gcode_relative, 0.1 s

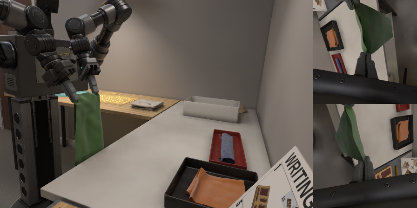R 483 -153 1010, 48 25 -84, 83 18 53, 3. L 451 -37 1020, 55 -11 -83, -79 25 -56, 2. Base. Camera 1117 -581 1161, -55 81 -22, 82 57 5

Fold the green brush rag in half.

T1 G91 G1 X0.3 Y-0.5 Z-13.2 A0.0 B0.0 C0.0 S0.0
T2 G91 G1 X0.0 Y0.1 Z-13.5 A0.0 B0.0 C0.0 S0.1
